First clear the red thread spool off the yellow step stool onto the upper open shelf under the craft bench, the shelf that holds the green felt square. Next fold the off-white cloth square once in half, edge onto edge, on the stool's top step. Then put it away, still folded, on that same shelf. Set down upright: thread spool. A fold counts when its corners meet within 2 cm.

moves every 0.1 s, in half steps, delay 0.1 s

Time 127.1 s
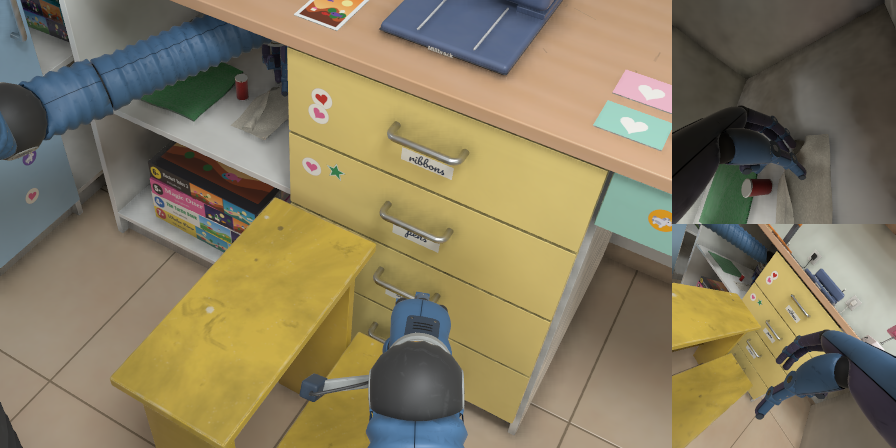C548 R523705382504598521519479596065t515501643i524581642m506581642r491531571e507684227 L479755578501600493515493401031t515481644i524435642m506435642r491469570e380704486

hold
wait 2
L498496498
hold
hold
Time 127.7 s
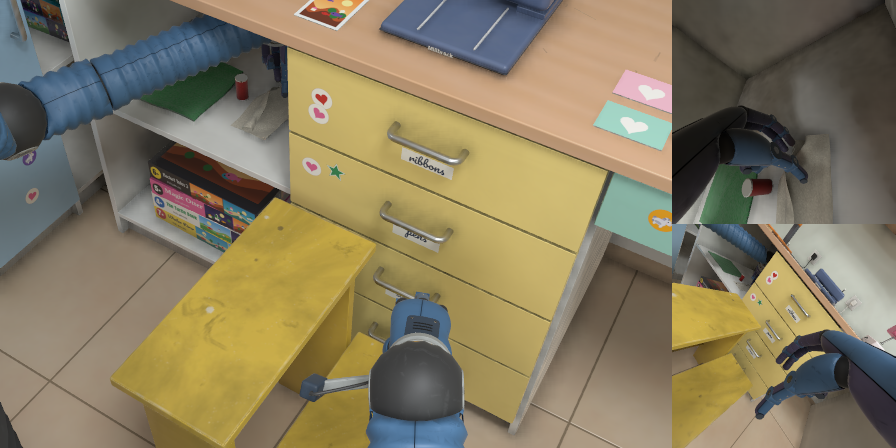C548 R523705382504598521519479596065t515501643i524581642m506581642r491531571e507684227 L479755577501600493515493401037t515485645i524433642m506433642r491468570e380704487

hold
L499488486506512502500
L496480472512522501500
L494480466514528501500
L496486464512530501500
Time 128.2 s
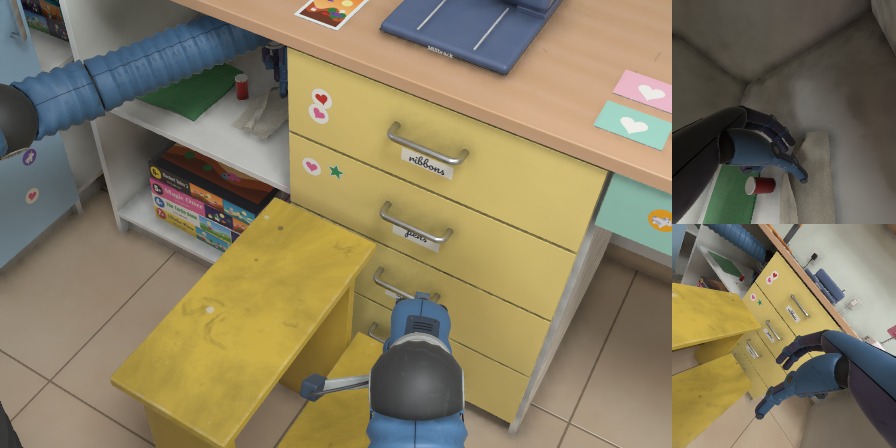C548 R523705382504598521519479596065t515501643i524581642m506581642r491531571e507684228 L478753575500600497508497400037t515485645i524433642m506433642r491468570e374705487

L493492462506532500500
L491494460502532500500
L489496461500532500500e442488506
L489498461500534500500
